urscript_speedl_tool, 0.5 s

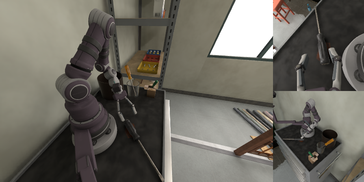R -36 320 249, 40 74 -54, -82 2 -58, 49. Camera 1360, 0 61 79, 100 0 0

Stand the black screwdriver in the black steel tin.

speedl(in_tool([-0.010, 0.004, 0.024, -0.03, 0.00, 0.01]), a=5)
rq_move(120)
